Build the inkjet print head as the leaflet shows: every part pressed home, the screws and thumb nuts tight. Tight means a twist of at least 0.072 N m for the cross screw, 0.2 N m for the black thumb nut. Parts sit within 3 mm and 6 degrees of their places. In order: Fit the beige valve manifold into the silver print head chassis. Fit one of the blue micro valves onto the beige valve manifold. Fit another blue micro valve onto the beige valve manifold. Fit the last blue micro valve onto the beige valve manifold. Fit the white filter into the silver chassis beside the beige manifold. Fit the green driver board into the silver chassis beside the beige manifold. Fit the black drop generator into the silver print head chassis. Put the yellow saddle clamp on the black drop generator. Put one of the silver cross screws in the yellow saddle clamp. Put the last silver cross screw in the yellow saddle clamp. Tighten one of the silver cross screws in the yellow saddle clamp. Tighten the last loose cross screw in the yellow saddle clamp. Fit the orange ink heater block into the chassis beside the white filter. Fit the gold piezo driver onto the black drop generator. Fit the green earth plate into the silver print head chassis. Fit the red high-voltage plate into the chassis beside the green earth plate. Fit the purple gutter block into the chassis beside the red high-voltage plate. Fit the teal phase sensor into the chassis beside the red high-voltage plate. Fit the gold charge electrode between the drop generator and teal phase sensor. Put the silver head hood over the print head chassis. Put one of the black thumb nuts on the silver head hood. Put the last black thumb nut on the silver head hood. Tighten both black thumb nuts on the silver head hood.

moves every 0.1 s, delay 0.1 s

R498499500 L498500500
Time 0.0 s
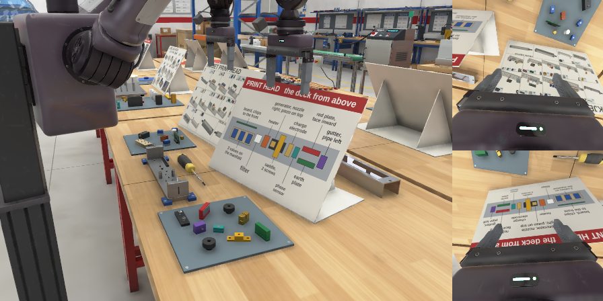C521 R539545473500600500444500583110e487470418 L496542564500600500444500583110e421473566

B495500496
B484501488
B469502476
B455504466
B447505460
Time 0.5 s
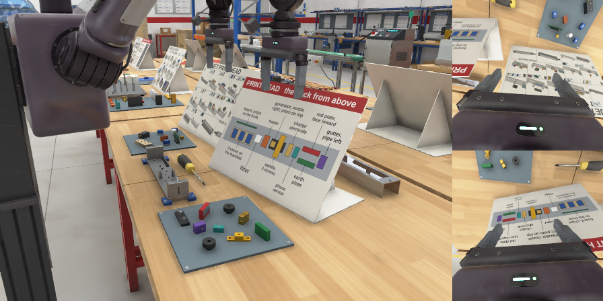C521 R532546462499600500448500586110e479470410 L494543555499600500448500586110e418473562

B444505458
B446504459
B454504465
B468503475
B483501486
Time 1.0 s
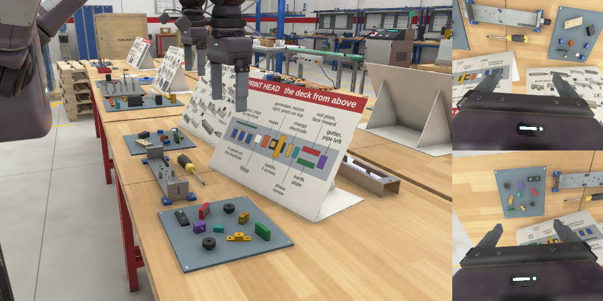C521 R501545427500600501461499592110e443470386 L477542525500600500462500592110e405474544

hold
hold
hold
hold
hold
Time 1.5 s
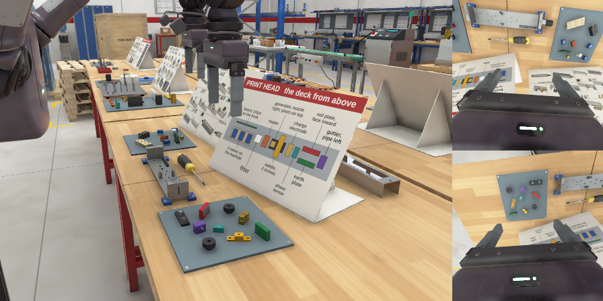C521 R501546426499600500463500593110e437470383 L478543524499600500463500593110e404474541

hold
L497499501
hold
hold
hold
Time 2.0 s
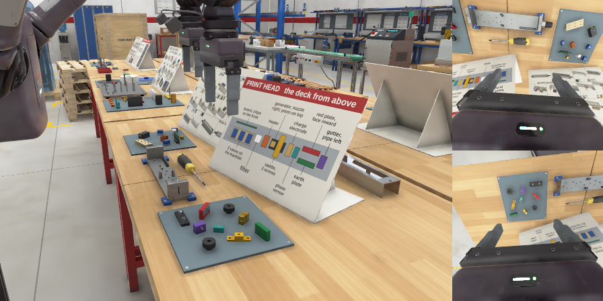C521 R499545425500600500463500593110e437470382 L477542523499600500463500593110e403473541

hold
R497497498
R499497495501501499500
R501496492501502498500
R502495488501502498500
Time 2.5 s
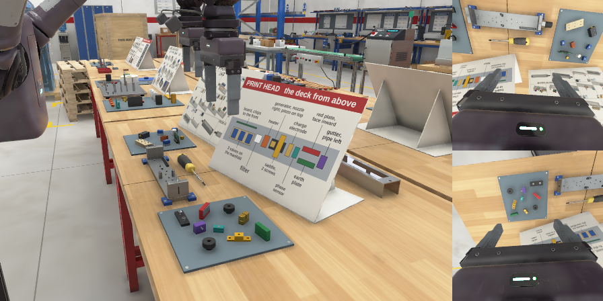C521 R499545424500600501464499593110e436471381 L476542523500600500463500593110e403473541

R502494485502502497500
R502494481503503497500
R502494478503503496500
R503494476503503496500
R502495475503503496500
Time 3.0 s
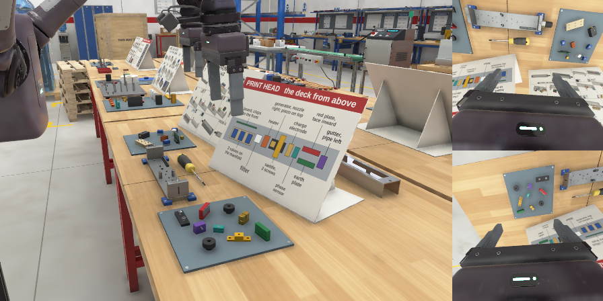C521 R502542413507600506468497595110e432473373 L477542523499600500463500593110e403473541

R501497474504504496500e488508482
R500499473505504496500
R500501473505503496500
R499505474506502496500
R498508477506502496500
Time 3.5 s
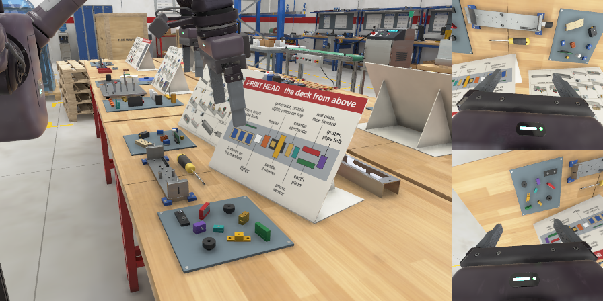C521 R503542399514598514473490596110e425479361 L477542523499600500463500593110e403473541

R498511481507501496500
R498514486507500496500e492527481
R498518492507499497500
R498520498508497497500
R499521505508495497500
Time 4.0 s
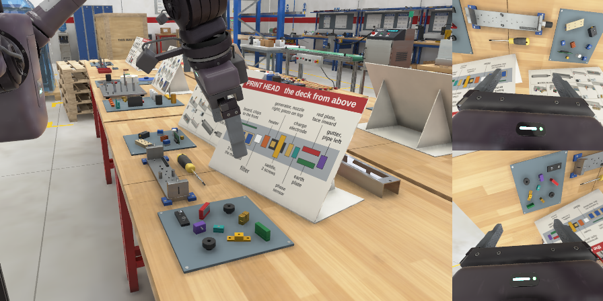C521 R503550390521594528472478593110e419495349 L477542523500600500463500593110e403473541

R499522511507494497500
R498523517506492498500e507534495
R497523522506490498500e510530499
R496523525505488498500e511526501
R494521527504486498500e514525503
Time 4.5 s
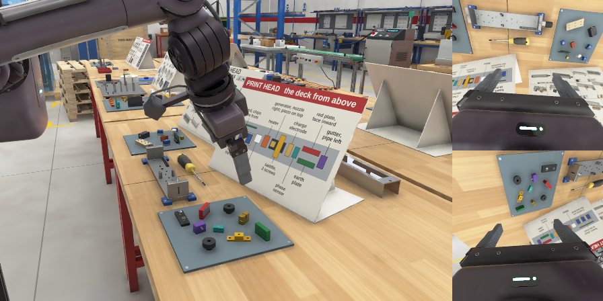C521 R504563399519588543457468584110e421513345 L477542523499600500463500593110e403473541

R492520529504485498500e517523506
R491519530503484498500e516522507
R491518531502483498500e519523509
R491516532502482498500e520518511
R491513532501481497500e519510511
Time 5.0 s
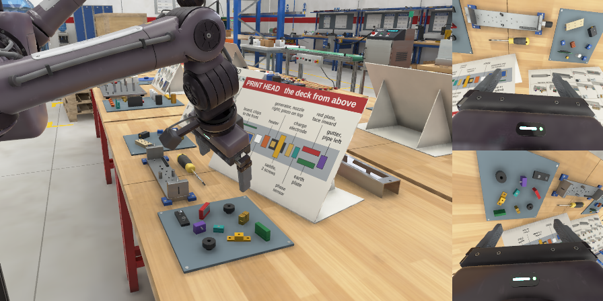C521 R500574415507585552433465565110e428524347 L477542523500600500463500593110e403473541

R490511531500481496500e519503511
R490509530499481496500e520500513
R490508529499481496500e521497514
R490507526498481495500e520496514
R491506522497481494500e518493514
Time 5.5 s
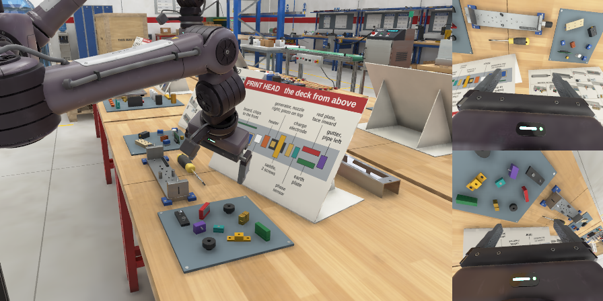C521 R496580431493585552411471536110e438526354 L477542523500600500463500593110e403473541

R492505518496481494500e518491515
R493503514495482494500e517487514
R494502510494484494500e514484514
R496501506494484494500e513483514
R497501501493485494500e511482513
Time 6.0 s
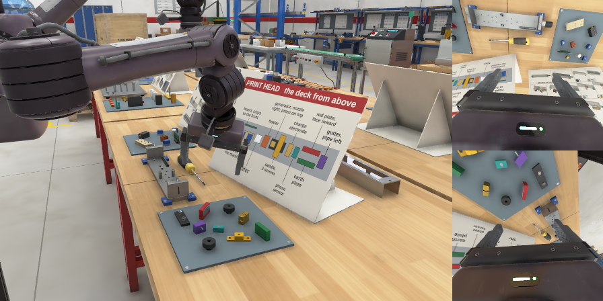C521 R493583439487591540402484506110e446520360 L477542523499600500463500593110e403474541

R499500498493486494500e509481512
R500499495493487494500e507480512
R502498492492489495500e505479510
R503496489492490495500e504479511
R504495487493491495500e502479510
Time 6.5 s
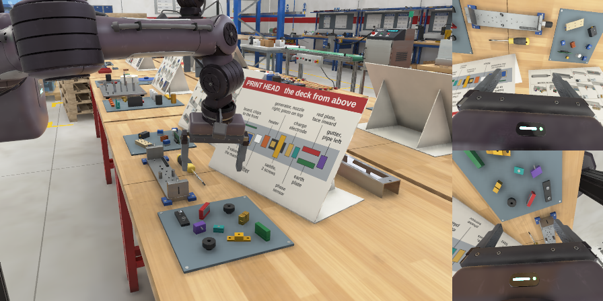C521 R494583436489596525402493483110e449509366 L477542523499600500463500593110e403473541

R504495486493492495500e501480509
R504494485493492495500e500481509
R504493485493493496500e500483508
R504493485494495497500e499484508
R504493485494496497500e499485507
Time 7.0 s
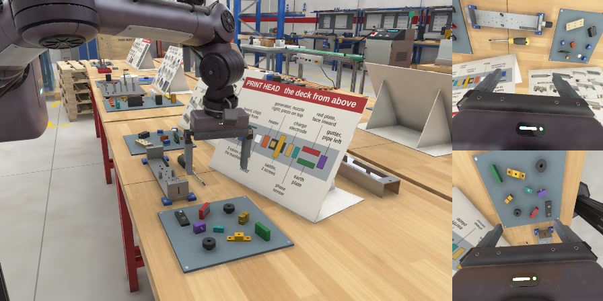C521 R497580428494599511405498469110e448499369 L477542523499600500463500593110e403473541

R504493486494496497500e498487506
R503493488495497497500e498487506
R502494489496498498500e498490505
R502494491497498498500e499492504
R501495492e500494504
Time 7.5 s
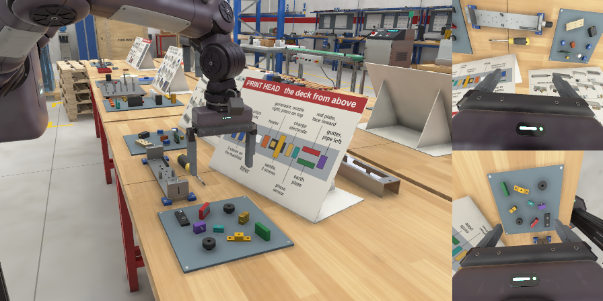C521 R500577421499600502407499464110e446492370 L477542523499600500463500593110e403473541

R500497495498499499500
R499498497
hold
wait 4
R497498501
hold
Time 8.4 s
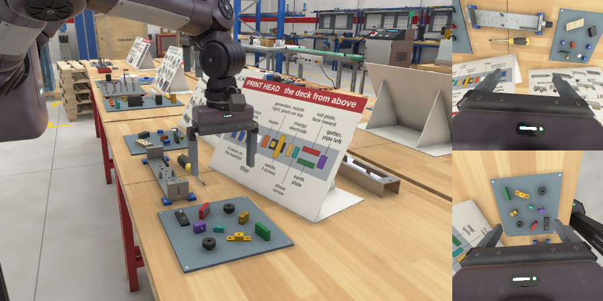C521 R500576419500600500407500462110e445490370 L477542523499600500463500593110e403473541

hold
hold
L494502505e498499503
L489506511e491496509
L482511519e484494517
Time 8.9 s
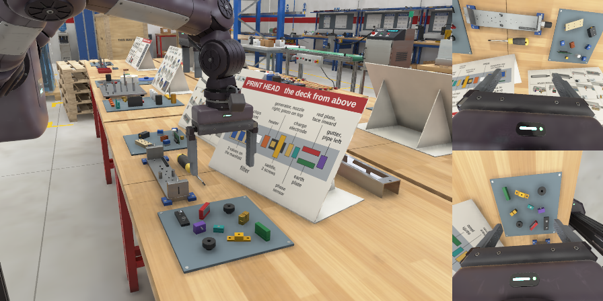C521 R500575419500600500407500462110e445490370 L476543525500600500463500593110e402473542

L475516525e481497526
L469520532e478502535
R498499501 L465523538e475507538
L463526539e472510538
L461527538e471512536
